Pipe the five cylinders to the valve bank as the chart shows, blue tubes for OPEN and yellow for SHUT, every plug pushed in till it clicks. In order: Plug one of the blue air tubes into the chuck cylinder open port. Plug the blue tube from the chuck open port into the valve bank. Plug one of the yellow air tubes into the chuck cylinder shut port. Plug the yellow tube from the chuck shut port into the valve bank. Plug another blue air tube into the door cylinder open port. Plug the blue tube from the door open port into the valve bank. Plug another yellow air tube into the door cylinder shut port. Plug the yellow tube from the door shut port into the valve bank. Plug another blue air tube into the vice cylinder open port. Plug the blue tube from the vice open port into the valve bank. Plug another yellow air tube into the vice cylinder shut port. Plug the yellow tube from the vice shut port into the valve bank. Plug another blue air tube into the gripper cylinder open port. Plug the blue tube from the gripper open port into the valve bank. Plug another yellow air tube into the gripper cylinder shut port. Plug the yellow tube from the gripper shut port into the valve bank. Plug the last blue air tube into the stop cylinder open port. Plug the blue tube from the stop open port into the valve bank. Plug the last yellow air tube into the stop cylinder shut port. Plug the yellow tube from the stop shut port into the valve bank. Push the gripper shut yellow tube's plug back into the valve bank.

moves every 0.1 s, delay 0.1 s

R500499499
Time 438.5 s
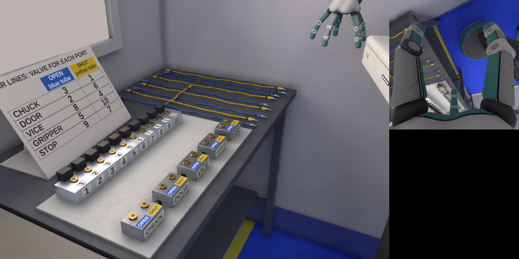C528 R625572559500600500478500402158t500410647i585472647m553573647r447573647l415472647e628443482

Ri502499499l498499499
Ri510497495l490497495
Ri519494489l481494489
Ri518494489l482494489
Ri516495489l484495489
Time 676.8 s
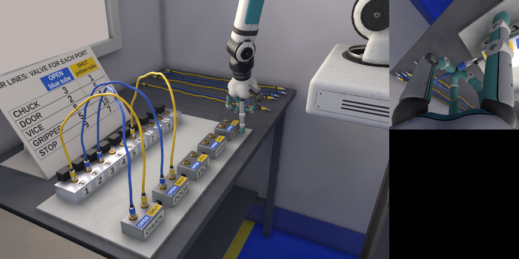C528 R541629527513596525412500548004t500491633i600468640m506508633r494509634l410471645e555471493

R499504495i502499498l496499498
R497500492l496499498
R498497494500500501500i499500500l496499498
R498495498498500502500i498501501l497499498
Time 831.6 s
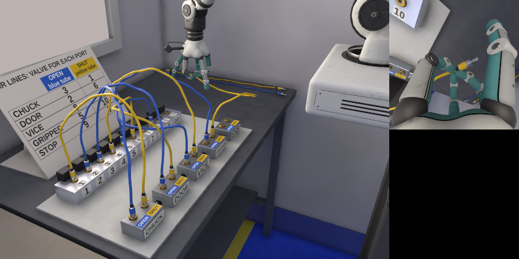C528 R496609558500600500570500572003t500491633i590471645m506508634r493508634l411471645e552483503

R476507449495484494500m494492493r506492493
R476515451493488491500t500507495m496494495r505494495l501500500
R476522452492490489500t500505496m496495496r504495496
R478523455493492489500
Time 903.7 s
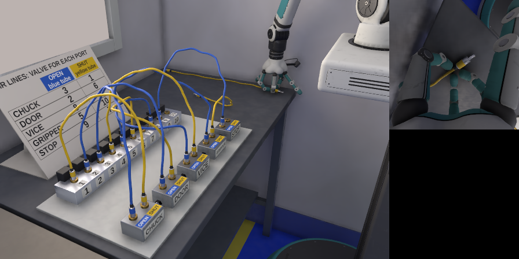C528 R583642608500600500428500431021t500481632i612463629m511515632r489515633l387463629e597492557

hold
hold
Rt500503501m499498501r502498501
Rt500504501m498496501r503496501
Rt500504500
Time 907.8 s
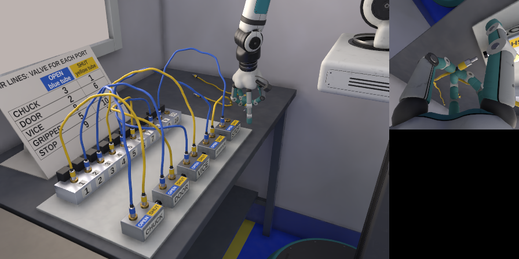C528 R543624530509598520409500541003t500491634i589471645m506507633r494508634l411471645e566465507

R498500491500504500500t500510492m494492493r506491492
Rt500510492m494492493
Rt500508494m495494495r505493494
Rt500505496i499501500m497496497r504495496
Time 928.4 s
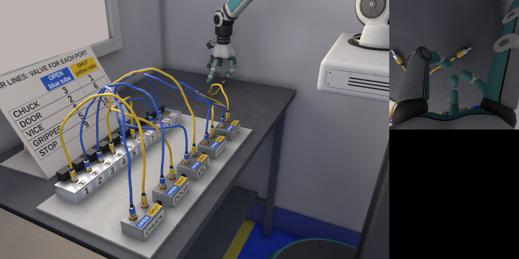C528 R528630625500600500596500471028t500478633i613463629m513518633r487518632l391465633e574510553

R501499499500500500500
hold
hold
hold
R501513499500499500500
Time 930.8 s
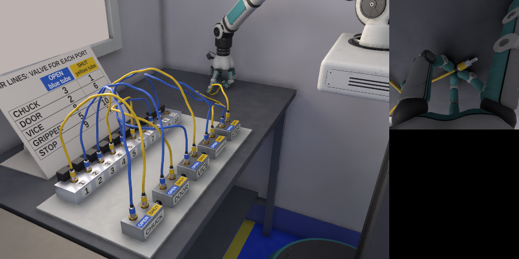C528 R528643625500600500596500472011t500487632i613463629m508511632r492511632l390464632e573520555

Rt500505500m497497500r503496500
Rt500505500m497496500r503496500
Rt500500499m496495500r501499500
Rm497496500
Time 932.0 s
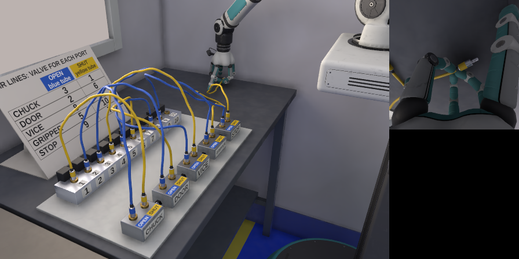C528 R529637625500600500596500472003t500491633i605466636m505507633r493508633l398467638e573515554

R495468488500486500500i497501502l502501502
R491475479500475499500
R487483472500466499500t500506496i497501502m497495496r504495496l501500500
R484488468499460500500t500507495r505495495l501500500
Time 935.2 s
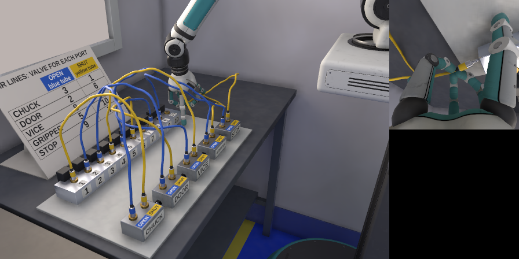C528 R489632546512597520407503538004t500491633i597468641m505509633r493508634l401468641e544493509

R498496494499500501500l495499497
R498494496498501502500t500505496i499500501r504496496l496499497
R497492496497501502500i498500501l498499498
R497490495497502502500t500506496i498501501m498494496l501500500
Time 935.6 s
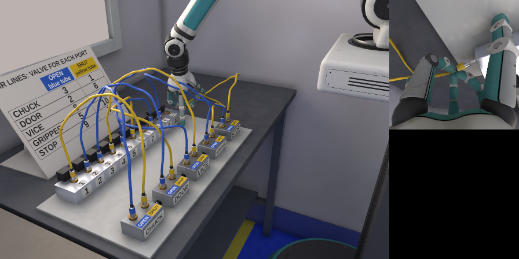C528 R489631545510598519408502538004t500491633i597469642m504509633r493508634l398467639e545493509

R496488494496502503500t500506495i497501501r505495495l504501503
R495488492495502504500t500507495i497501502l506502504
R495489492495503503500i496501502
R495489492495503503500i496501502m498495496l501500501
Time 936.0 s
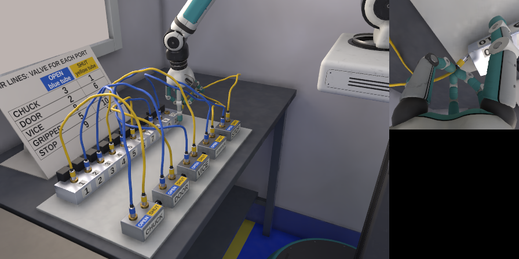C528 R486627542507599513409501541003t500491634i593470643m504508633r493508633l401468640e546489509

R495490491494503504500i498501501l501500501
R495493490494503503500i498501501l501500500
R495495489494503503500l499500499
R495497489495502503500l497499498
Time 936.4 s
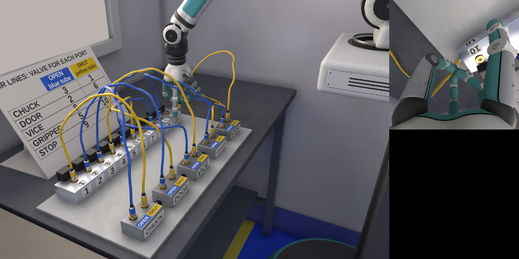C528 R484623538503600505411501545001t500491634i590471645m505504631r493508633l403468642e548487509

R498498494497501502500
R500499498
hold
hold
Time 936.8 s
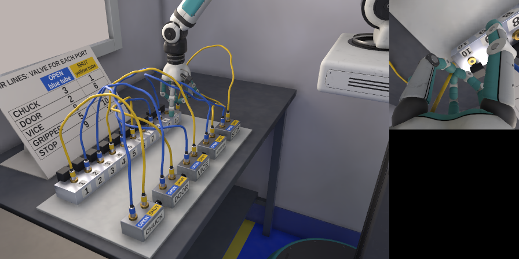C528 R482623535500600500412500547001t500492634i589471645m505504631r492508633l401468641e548487509

hold
hold
hold
hold
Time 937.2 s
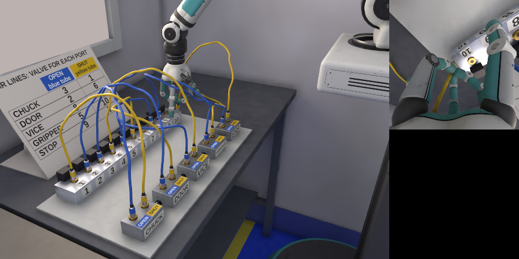C528 R482623535500600500412500547001t500492634i589471645m505504631r492508633l401468640e548487509

hold
Rt500508493i501499499m496498497r506494494l499500499
R502497502t500512489i503499498m494494494r509490491l498499498
R504491506t500516485i502499499m492491490r511487487l498500499
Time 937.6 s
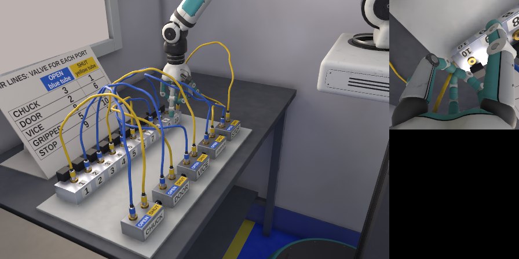C528 R482623535500600500412500547001t500492633i589471645m505504631r492508633l401468640e548487509

R508484512t500516485m492491490l498499498
R513481520499502500500i499500501r511487487
R517480528499506500500i498501501l498499499
R519477535500513500500m492491490
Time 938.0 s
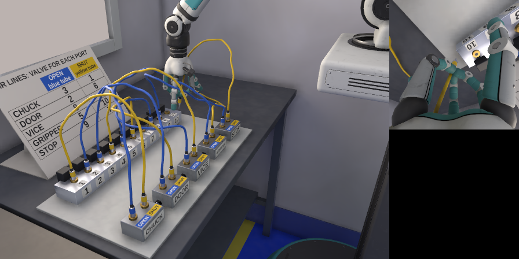C528 R485617540500600500412500548000t500493633i591470644m504504631r493508632l403468642e551483511

R520472537500521500500
R517468530500530500500i499500500
R512466521500537500500
R505467510500541499500t500516485r511486487l501501500
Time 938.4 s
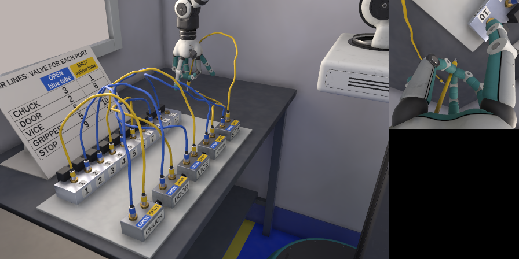C528 R492606555500600499431500573000t500493633i589471645m504503631r493508632l400467640e559476516

R501468502500543499500
R498469498500544500500l502501501
R498469497500545500500m492491489l505502503
R498469497500546499500l506502503
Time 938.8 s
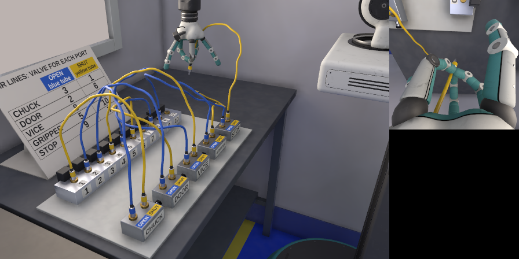C528 R493592557499600499490501600000t500493633i589471645m504503631r493508632l402468641e564470514

R498469498500545499500
R497470498500545500500l504501502
R496470496500545500500l504501502
R493472489499541500500
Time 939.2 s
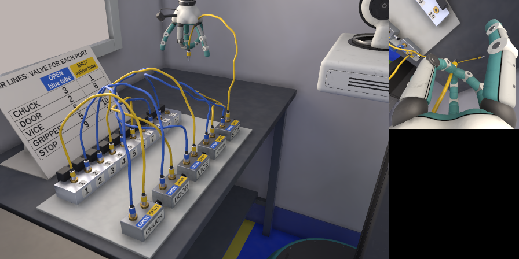C528 R491578556500600500556500583000t500493633i589471645m504503631r494508632l408470644e568465511

R489475482499536500500
R482479471500529500500
R475483461500523500500
R471486454500519500500
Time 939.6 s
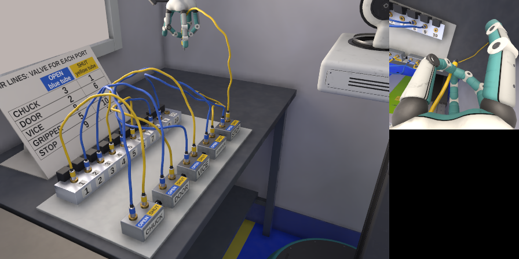C528 R485567548499600500592501540000t500493633i589471645m504503631r494508632l411471645e569462506

R470488451499517500500
R470490450498516501500
R471493451496515502500
R473501452493514506500
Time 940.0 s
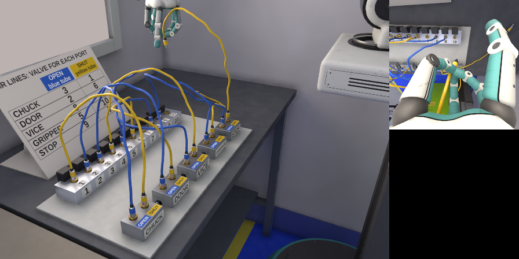C528 R472562526499600499599501514000t500493633i589471645m504503631r494508632l411471645e564464498

R476510454490512510500
R482523462489510510500
R488535472490507509500
R493547484493504505500
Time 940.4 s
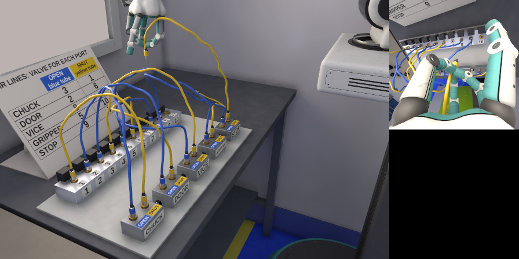C528 R460567506487598487599512494000t500493633i589471645m504503631r494508632l411471645e560466493

R497554493496502500500
R500558498498501498500
R501556500499500497500
R502550501499500497500
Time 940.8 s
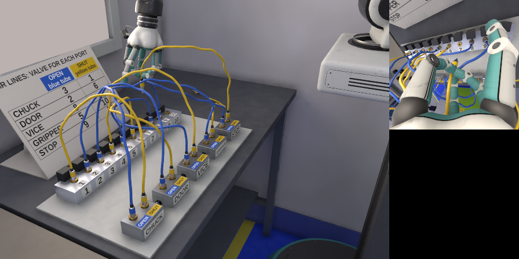C528 R457590500485597481599513489000t500493633i589471645m504503631r494508632l411471645e552475494

R502542501500500498500
R502532501
R502523500500500500500
R503514501
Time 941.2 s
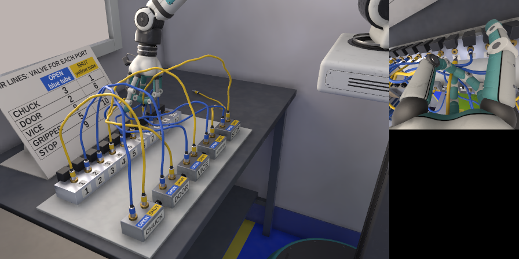C528 R457609500489597480599509489000t500493633i589471645m504503631r494508633l411471645e544486496

R502505502
hold
hold
hold
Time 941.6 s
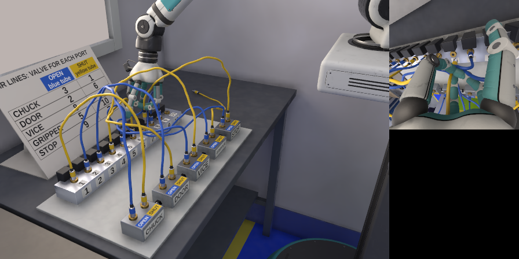C528 R458613500489597480599509489000t500493633i589471645m504503631r494508633l411472645e543488496

hold
hold
R502499501
R501500500
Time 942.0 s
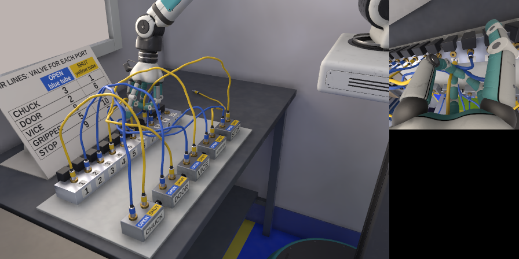C528 R458613500489597480599509489000t500493633i589471645m504503631r494508633l411472645e543488496

R498502498503497500500
R495505495505493500500
R494506494505493500500
R495506495505495500500
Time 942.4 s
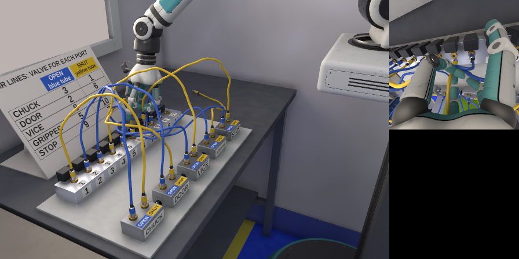C528 R456615499490598483599509495000t500493633i589471645m504503631r494508633l411472646e542490495

R499505496
R502504498
R503504499
R503505499
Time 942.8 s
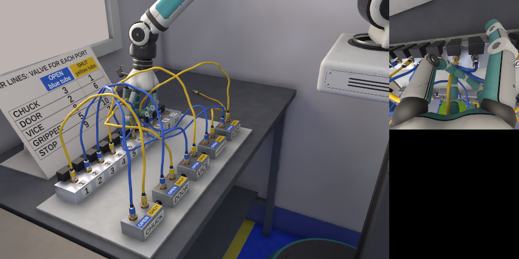C528 R455617497491599487600509499000t500493633i589471645m504503631r494508632l411471646e540492493

R503506500
R502508501
hold
hold
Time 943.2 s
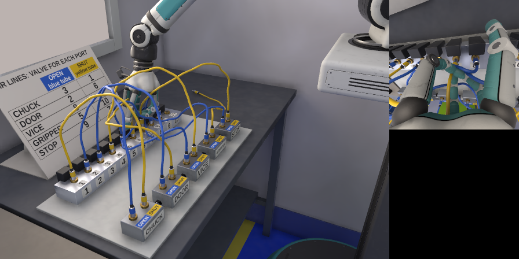C528 R455618497490599487599510499000t500493633i589471645m504503631r494508632l411471646e540493493

R503506500
hold
hold
hold
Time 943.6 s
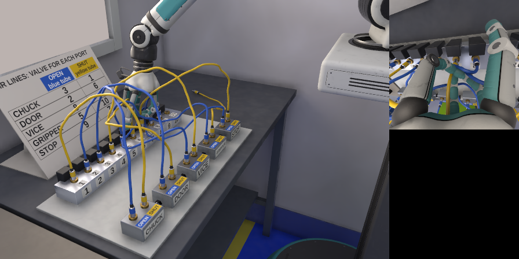C528 R455619497490599487599510499000t500493632i589471645m504503631r494508632l411471646e540493493

hold
R503502500
R503498500
R502496501
R501494501
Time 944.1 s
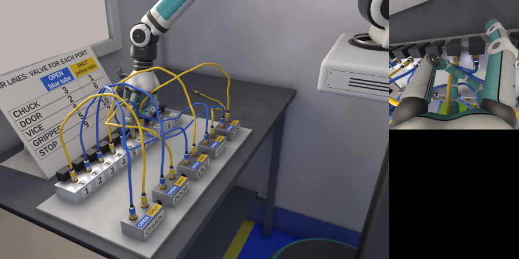C528 R455618497490599487600510499000t500493633i589471645m504503631r494508632l411471646e540492493

R501492500
R502491500
R502493500
hold
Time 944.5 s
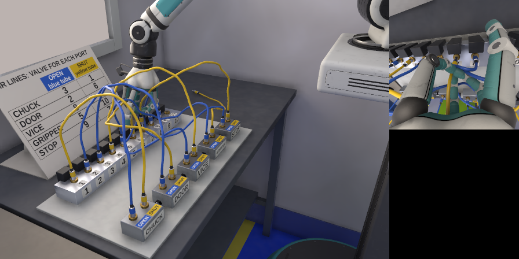C528 R455615497490599487600510499000t500493633i589471645m504503631r494508632l411471646e541491493

hold
hold
hold
R500501501502495501500
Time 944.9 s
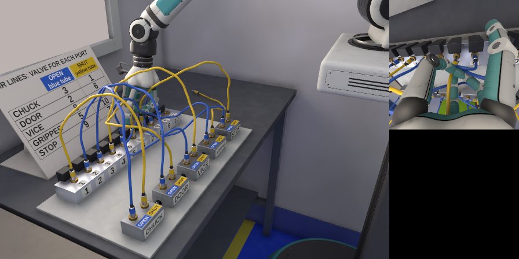C528 R455615497491599487600509499000t500493633i589471645m504503631r494508632l411471646e541490493

R499503501504492501500
R500504500
R502504499501498501500
R503504499
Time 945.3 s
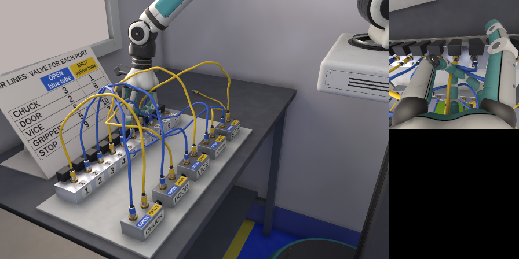C528 R455616497491599490599510507000t500493633i589471645m504503631r494508632l411471646e541491492

R502505499
R502505500
R502505501
R502506501
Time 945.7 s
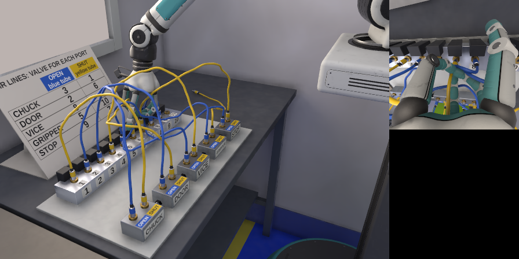C528 R455618497490599490599511508000t500493633i589471645m504503631r494508632l411471646e540492492

hold
hold
hold
hold
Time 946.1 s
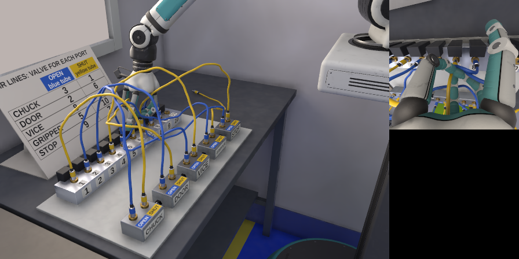C528 R454618497489599490599511508000t500493633i589471645m504503631r494508632l411471646e540492492

R503501501
R503497501
R502495500
R501492500
R501490500
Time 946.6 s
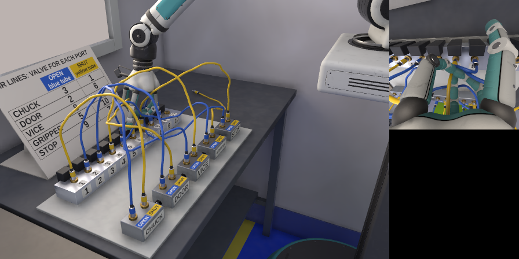C528 R455617497490599490599511508000t500493633i589471645m504503631r494508632l411471646e541492492

R502491501
R501494501
hold
R501498500
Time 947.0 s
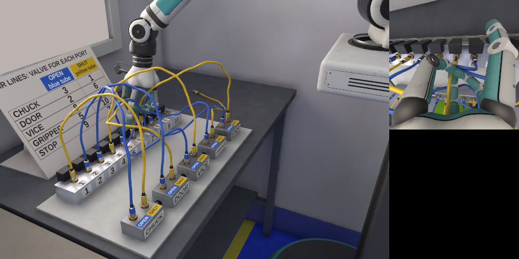C528 R455614497490599490599511507000t500493633i589471645m504503631r494508632l411471646e542490492

hold
hold
hold
R502502501498504500500
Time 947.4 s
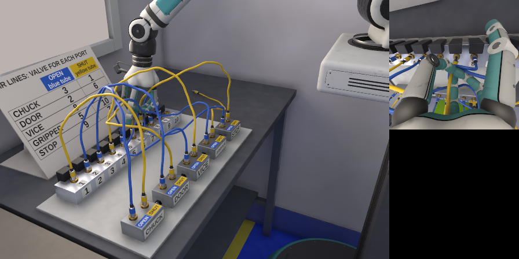C528 R455614497490599490599511507000t500493633i589471645m504503631r494508632l411471646e542490491

R502505501497507500500
R503506501499505500500
R503505499
R503505498
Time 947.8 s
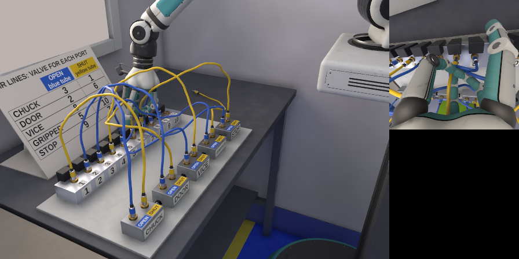C528 R455616497490599489599510500000t500493633i589471645m504503631r494508632l411471646e541491492

R502505499
R502505501
R502505501
R502505501
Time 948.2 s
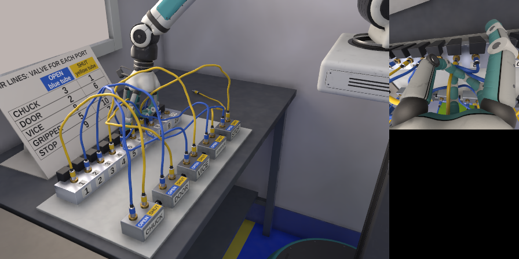C528 R455618497489599489599511500000t500493633i589471645m504503631r494508632l411471646e541492492

hold
hold
hold
R503500500
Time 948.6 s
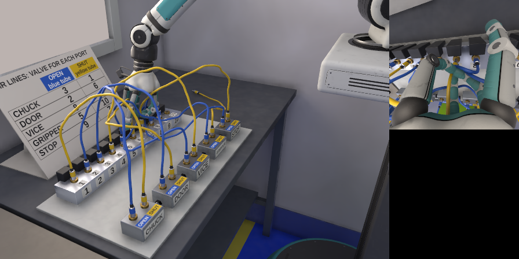C528 R455618497489599489599511500000t500493633i589471645m504503631r494508632l411471646e540492492

R503497500
R503494501
R502491501
R501490501
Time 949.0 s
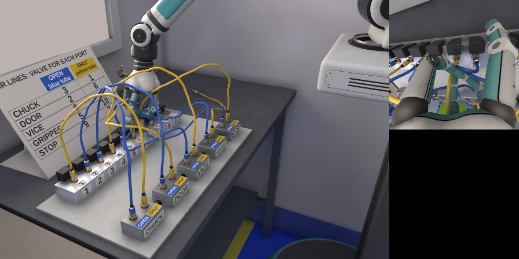C528 R455617497490599489599510500000t500493633i589471645m504503631r494508632l411471646e541491492

R502492500
R501494500
hold
R501498501
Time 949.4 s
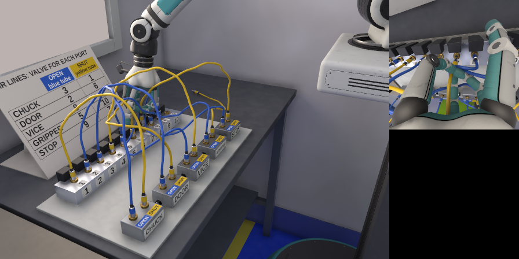C528 R455614497490599489599510500000t500493633i589471645m504503631r494508632l411471646e542489492

hold
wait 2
R502502501497500503500
R502505502496501506500
R502505502497501504500
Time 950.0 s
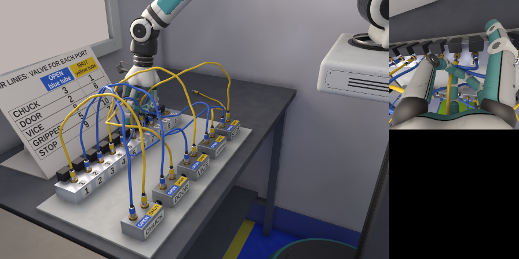C528 R455614497488598487599512500000t500493633i589471645m504503631r494508632l411471646e542489492

R502503501499500502500
R502502501
hold
hold
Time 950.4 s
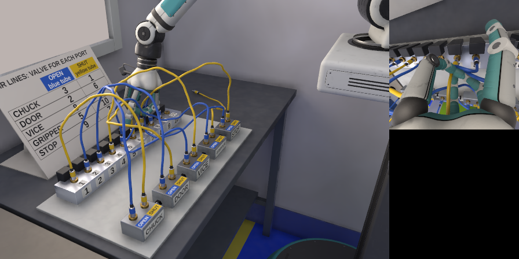C528 R455616497484598486599516499000t500493633i589471645m504503631r494508632l411471646e542489493

R501500501
R501501500
R501502500
R501502500
R501503500
